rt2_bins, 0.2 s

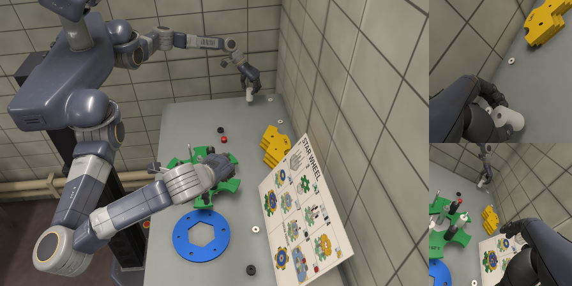R 370 -296 315, 10 19 -98, 46 86 21, 96, tips 15 -12 123, 24 106 124, 6 106 126, -10 40 66, -21 39 60. L 558 432 92, 0 0 -100, -83 56 0, 25, tips 15 -25 124, 24 -64 125, 7 -66 125, -10 -40 61, -21 -39 55. Base. Camera 390 -835 974, -2 72 -69, 100 -5 -7

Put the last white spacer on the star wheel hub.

0 128 128 128 128 128 128 0 128 128 128 128 128 128 128 128 128 128 128 128 128 128 128 108 99 140 128 128 111 229 128 125 127 128 130 128 127 130 128 128 128 126 128 128 127 128 128 128
